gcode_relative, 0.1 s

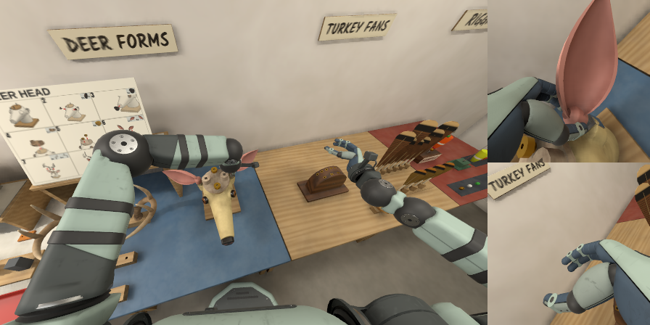R 529 -333 371, 81 57 -14, 56 -82 -10, 46, tips 13 10 105, 20 69 106, 5 68 106, -8 34 56. L 572 19 210, 5 -5 -100, -97 -23 -4, 19, tips 12 -22 105, 20 -54 105, 4 -54 105, -8 -36 47. Base. Head -3 48. Camera 133 -6 749, 66 -3 -75, -5 -100 0

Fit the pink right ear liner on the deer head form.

T1 G91 G1 X0.0 Y0.0 Z0.0 A0.0 B0.0 C0.0 S46.4
T2 G91 G1 X-0.6 Y-0.3 Z-1.7 A0.0 B0.0 C0.0 S4.4
